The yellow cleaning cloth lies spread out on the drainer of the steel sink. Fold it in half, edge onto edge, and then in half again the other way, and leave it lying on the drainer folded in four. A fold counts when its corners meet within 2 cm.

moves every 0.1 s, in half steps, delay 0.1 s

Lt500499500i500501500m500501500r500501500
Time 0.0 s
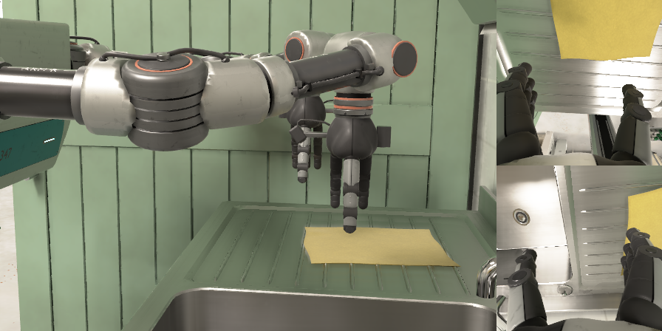C510 R540560500500600500514500599126t500425645i523574647m500574647r477574647e476514450 L530558579500600500486500401126t500576645i523426647m500426647r477426647e483518645

R502500499500496500500t500506500i500494500m500494500r500494500 L504500495500496500500t500494500i500506500m500506500r500506500
R505500497500490500500t500511500i500489500m500489500r500489500 L509500490500490500500t500488500i500512500m500512500r500512500
R510500493500480500500t500511500i500489500m500489500r500489500 L518500480500480500500t500489500i500511500m500511500r500511500
R517502490500470500500t500509499i500490499m500490499r500490499 L528500468500470500500t500491500i500511500m500511500r500511500
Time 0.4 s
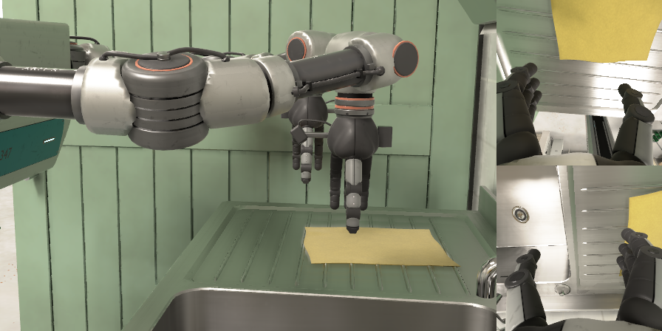C510 R541560500500600500509500600114t500433646i523565647m500565647r477565647e476514450 L531558578500600500491500400114t500567645i523435647m500435647r477435647e484518644

R520504489500464500500t500507499i500489499m500489499r500489499 L534502462500464500500t500493500i500511500m500511500r500511500
R518504488500462500500t500506500i500489500m500489500r500489500 L534504462501462498500t500494500i500511500m500511500r500511500
R517504490500462500500t500506500i500488500m500488500r500488500 L533504464501462498500t500494500i500511500m500511500r500511500
R517506490499464498500t500507500i500487500m500487500r500487500 L531504463498464499500t500493500i500511500m500511500r500511500
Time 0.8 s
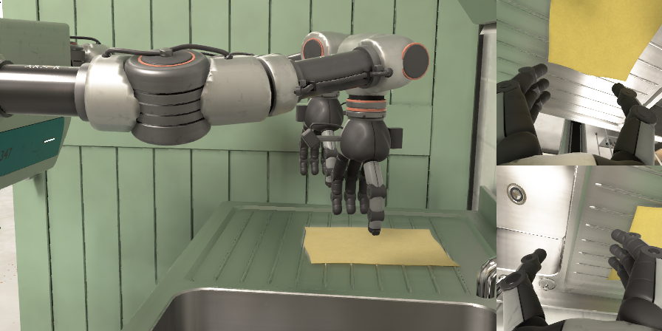C510 R545561498499600500482500598093t500441645i523552647m500552647r477552647e477513452 L538559570500600500519500402092t500559646i523449647m500449647r477449647e488517635

R517508490499464498500t500509500i500488500m500488500r500488500 L533506464498464499500t500492499i500511500m500511500r500511500
R517508490500462500500t500509500i500488500m500488500r500488500 L533506464501462498500t500491499i500511500m500511500r500511500
R517510490500462500500t500510499i500489500m500489500r500489500 L534508462501462498500t500490500i500512500m500512500r500512500
R515512490500464500500t500510499i500495500m500495500r500495500 L532510461501464498500t500490500i500505500m500505500r500505500
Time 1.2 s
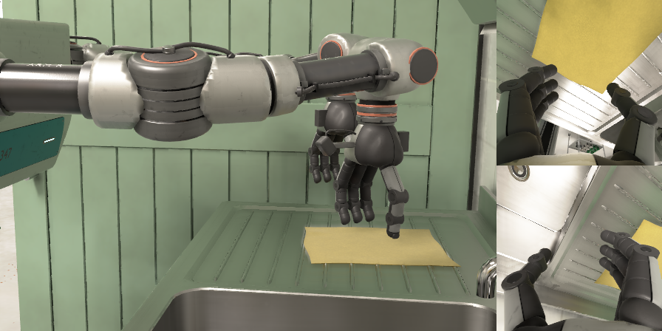C510 R549563496500600500455500589070t500449645i523537647m500537647r477537647e477512455 L546560562500600500546500411071t500550645i523462647m500462647r477462647e492517625

R515514490501464498500t500511500i500496500m500496500r500496500 L531510463501464498500t500490500i500505500m500505500r500505500
R515514492501462498500t500511500 L531512465500464500500t500490500
R512514493498462499500t500501500i500499500m500499500r500499500 L531514465498464499500i500501500m500501500r500501500
R512516493498464499500t500507499i500495499m500495499r500495499 L531516465499462498500t500493499i500506499m500506499r500505499
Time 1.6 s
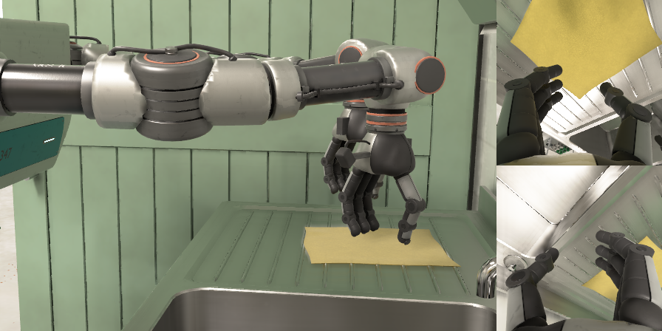C510 R552566494500600500431500573053t500461645i523532647m500532647r477532647e477513457 L553563554499600500568500427054t500539645i523468647m500468647r477468647e495517614

R512518493500464500500t500503500i500499500m500499500r500499500 L531518465501462498500t500498500i500501500m500501500r500501500
R510518494500462500500t500505500 L531520465501464498500t500498500i500501500m500501500r500501500
R508520494501462498500t500504500i500499500m500499500r500499500 L530524467501464498500t500489498i500504499m500504499r500505499
R508520494501464498500t500512498i500494499m500494499r500494499 L528528468501464498500t500497500i500499500m500499500r500499500
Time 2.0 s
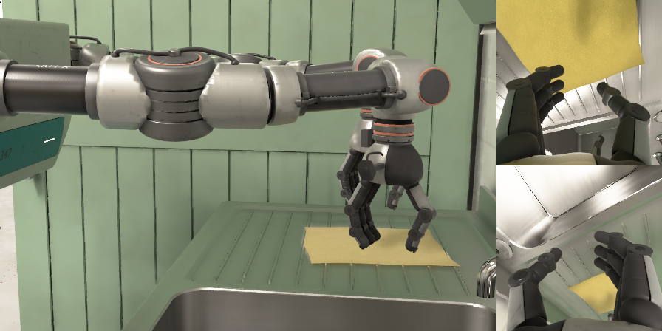C510 R555570492500600500414500550048t500465645i523530646m500530646r477530646e478513461 L560567546500600500586500449048t500535645i523470647m500470647r477470647e496517601

R507518496498466499500t500502500i500501500m500501500r500501500 L525528472501464498500
R507516498498468499500 L522528475501468498500r500497500
R505514497500474500500 L517524482499474498500r500499500
R502510499500482500500 L510516488498484499500
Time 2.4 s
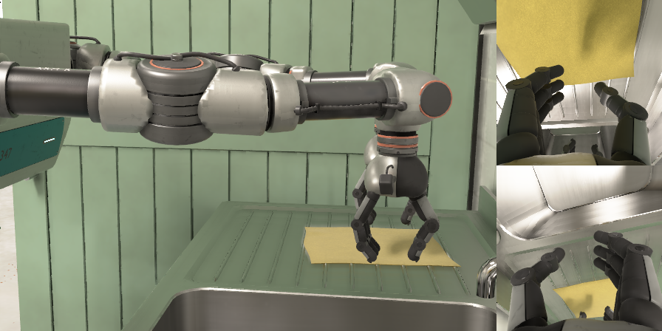C510 R556574491501600500404501527044t500469644i523530646m500530646r477530646e478515463 L565573540501600500596500473045t500532645i523469647m500469647r477469646e496517588

R502504501 L505508495500492500500
R502500501501498498500
hold
R500500500500500500500
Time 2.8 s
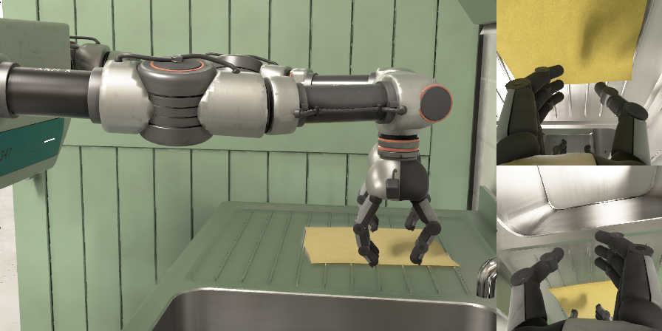C510 R557575491501600500402501521045t500468645i523531646m500531646r477531646e478515464 L566575539501600500598499479045t500532645i523469647m500469647r477469646e495517584

hold
R500500500 L500500500
B500503506
B500509521
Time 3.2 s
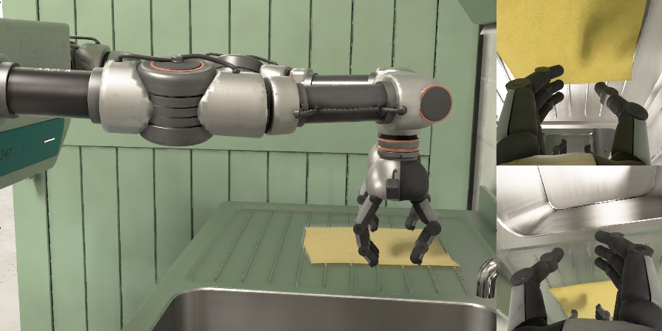C510 R557575491501600500402501521045t500468645i523531646m500531646r477531646e478515464 L566575540501600500598499479045t500532645i523469647m500469647r477469646e495517584

B500516539
B501520550
B501521552
B501518543
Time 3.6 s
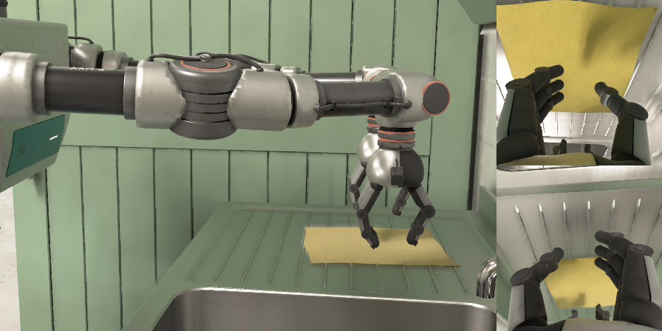C510 R562575521501600500400501509045t500468645i523531646m500531646r477531646e485515480 L565575570501600500600499491045t500532645i523469647m500469647r477469646e491517602

B502511526
hold
hold
hold
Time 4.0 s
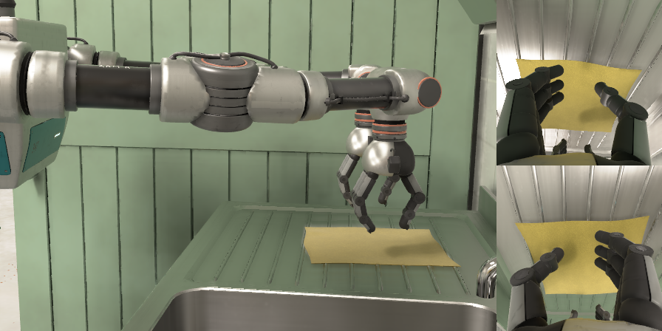C510 R563575537501600500400501503045t500468645i523531646m500531646r477531646e491515496 L563575586501600500600499497045t500532645i523469647m500469647r477469646e486517617

hold
hold
hold
hold
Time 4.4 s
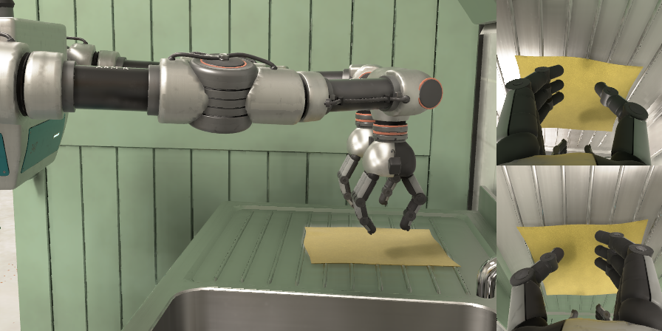C510 R563575537501600500400501503045t500468645i523531646m500531646r477531646e491515494 L563575586501600500600499497045t500532645i523469647m500469647r477469646e486517616

hold
hold
hold
R499512502 L499512502
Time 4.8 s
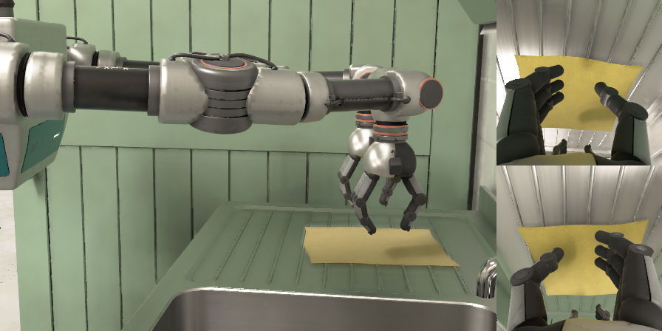C510 R563575536501600500400501503045t500468645i523531646m500531646r477531646e491515494 L563575585501600500600499497045t500532645i523469647m500469647r477469646e486517616

R498524501 L500524500
R498534499 L502534501
R498540499500502500500 L502540501
R498540501 L500540500
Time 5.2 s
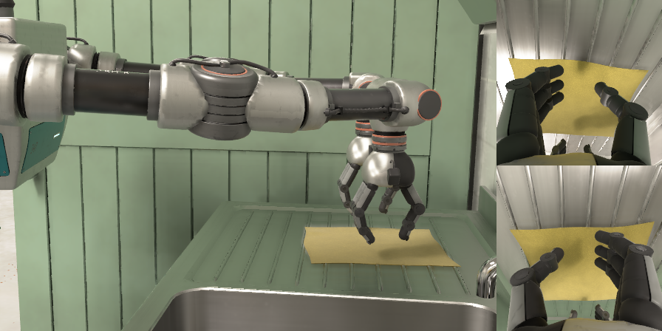C510 R563580536501600500400501503045t500468645i523531646m500531646r477531646e491518494 L563580586501600500600499497045t500532645i523469647m500469647r477469646e486519616

R499534502 L500536500
R500528500 L500528500
R500522500 L500522500
R500516500 L500514500
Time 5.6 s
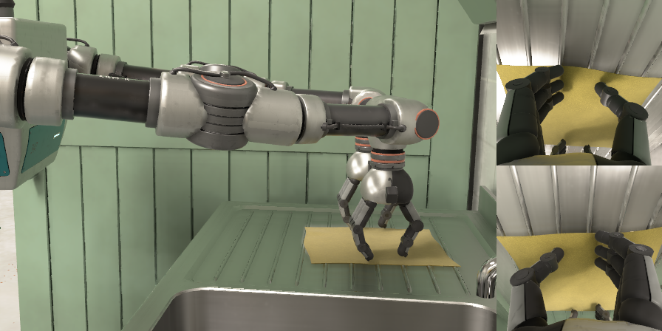C510 R563587537501600500400501504045t500468645i523531646m500531646r477531646e490522496 L563587586501600500600499497045t500532645i523469647m500469647r477469646e485522614

R500510500 L500508500
L500508500
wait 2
Rt500505500i500496500m500496500r500495500 L502506501t500495500i500504500m500504500r500505500
hold
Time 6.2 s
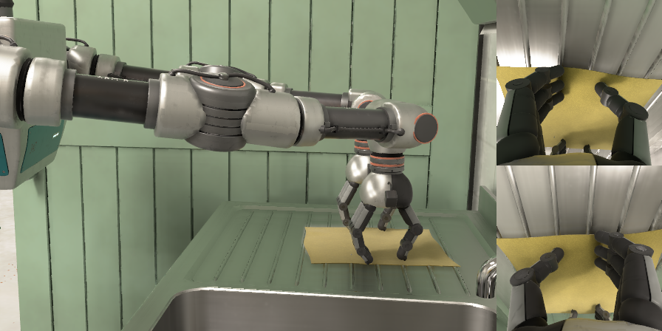C510 R562588537501600500400501504045t500468645i523530646m500530646r477531646e490522496 L563588586501600500600499497045t500533645i523470646m500470646r477470646e485523613

Ri500496500m500496500 Lt500495500i500505500m500504500
Rt500505500i500496500m500496500r500496500 Lt500495500i500504500m500504500r500504500
Ri500496500m500496500r500496500 Lt500495500i500504500m500504500r500504500
Rt500504500i500496500r500496500 Lt500495500i500504500m500504500r500504500
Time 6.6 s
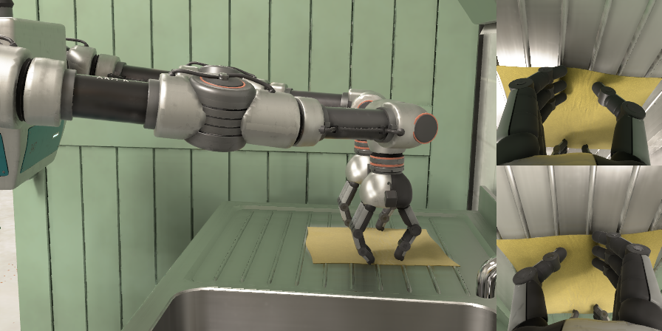C510 R562588537501600500400501504036t500473645i523526646m500526646r477526646e490522496 L563588585501600500600499497036t500528645i523475646m500474646r477474646e485523613

Rt500504500i500496500m500496500r500496500 Lt500495500i500504500m500504500r500504500
Rt500504501i500496501m500497501r500496501 L502506501500502500500t500495500i500504500m500504500r500504500
Rt500504501m500497501r500496501 Lt500495500i500504500m500504500r500504500
Rt500505500i500496500m500496500r500496500 Lt500495500i500504500m500504500r500504500
